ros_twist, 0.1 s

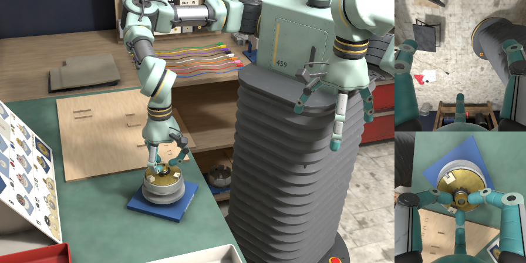R 532 -101 892, 1 5 -100, 79 -61 -2, 29, tips 0 -23 133, 20 11 133, -20 11 132. L 401 273 1133, 0 0 -100, 0 -100 0, 142, tips 0 82 147, 71 -41 147, -71 -41 147. Base. Camera 1159 589 1601, -62 -57 -54, -68 73 2

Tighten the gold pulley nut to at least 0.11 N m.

right_twist: {linear: {x: 0.001, y: 0.000, z: 0.006}, angular: {x: 0.00, y: 0.00, z: 1.43}}
right_gripper: {position: 0.028}
right_thumb: {thumb_x: 0.000, thumb_y: 0.017, thumb_z: 0.000}
right_index: {index_x: -0.025, index_y: -0.018, index_z: 0.000}
right_middle: {middle_x: 0.014, middle_y: -0.010, middle_z: 0.000}
left_twist: {linear: {x: 0.000, y: 0.000, z: 0.000}, angular: {x: 0.00, y: 0.00, z: 0.00}}
left_gripper: {position: 0.142}
left_thumb: {thumb_x: 0.000, thumb_y: 0.000, thumb_z: 0.000}
left_index: {index_x: 0.000, index_y: 0.000, index_z: 0.000}
left_middle: {middle_x: 0.000, middle_y: 0.000, middle_z: 0.000}
cmd_vel: {linear: {x: 0.000, y: 0.000}, angular: {z: 0.00}}
